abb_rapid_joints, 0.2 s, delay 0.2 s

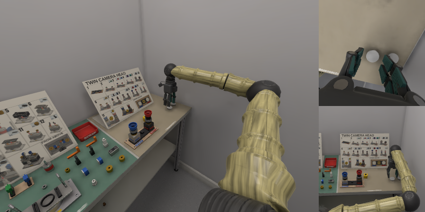R joints 141 76 43 95 -79 -93 4, 656 -635 59, -1 0 -100, 19 -98 0, 54. Torso joints 422. Base. Head -41 31. Camera 118 -61 493, 64 -57 -51, -66 -75 0
MoveAbsJ [141.0,76.2,43.1,95.5,-79.2,-92.5,3.8], vmax, fine, tool0;
g_MoveTo 54.4;
Set_torso [422.3];
Set_base [0.0,0.0,0.0];
Set_head [-41.4,30.7];

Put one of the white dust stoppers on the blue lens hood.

MoveAbsJ [140.9,76.3,43.0,95.2,-79.3,-92.4,3.5], vmax, fine, tool0;
Set_head [-41.3,30.8];
